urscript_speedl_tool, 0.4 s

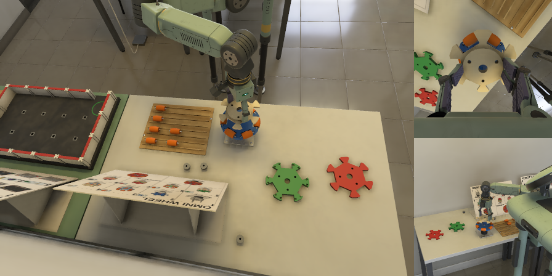R 26 685 474, 0 100 0, -35 0 94, 77. Base. Camera 838, -10 88 47, 99 12 0

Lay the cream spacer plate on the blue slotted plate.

speedl(in_tool([0.001, -0.006, 0.012, 0.02, 0.00, 0.00]), a=5)
rq_move(111)
set_base([0.000, 0.000, 0.000])
